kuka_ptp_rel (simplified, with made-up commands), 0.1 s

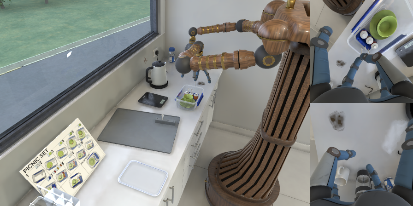R joints 66 77 -97 82 79 -81 49, 695 -538 168, -1 2 -100, 85 -53 -2, 53, tips 0 -37 179, 146 0 158, 0 36 179, -146 0 157. L joints 7 75 -95 98 74 -84 0, 543 -177 190, 0 -4 -100, 3 100 -4, 0, tips 0 8 178, 116 0 177, 0 -10 179, -116 0 177. Torso joints 502. Base. Camera 151 1445 1102, 35 -74 -57, -91 -42 -2

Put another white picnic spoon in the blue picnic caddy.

R: GRIP(53.3)
L: PTP_REL {A1 -0.25, A2 0.00, A3 -1.13, A4 -0.67, A5 -0.11, A6 1.26, A7 -0.08}
